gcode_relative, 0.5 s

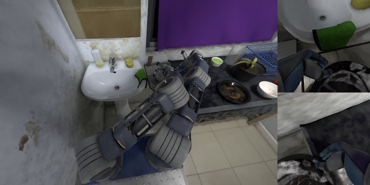R 837 -459 791, 13 70 -71, 45 -68 -58, 17, tips 12 25 105, 17 55 105, 3 54 105, -10 55 102. L 736 -240 791, 62 -35 -70, 22 -78 58, 16, tips 12 -25 104, 18 -54 105, 4 -54 105, -10 -54 102. Camera 135 -12 1461, 59 -8 -81, -14 -99 0

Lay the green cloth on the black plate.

T1 G91 G1 X-2.1 Y0.7 Z17.5 A-1.6 B-0.7 C2.5 S24.2
T1 M100 (thumb) -0.1 -5.1 0.0
T1 M100 (index) 0.0 5.1 1.0
T1 M100 (middle) 0.1 4.9 0.0
T1 M100 (ring) 0.0 4.9 0.0
T2 G91 G1 X-4.1 Y0.3 Z22.7 A0.0 B0.0 C0.0 S24.0
T2 M100 (thumb) -0.4 5.8 0.5
T2 M100 (index) 0.0 -5.1 0.0
T2 M100 (middle) -1.7 -5.1 0.0
T2 M100 (ring) 0.0 -4.9 0.0
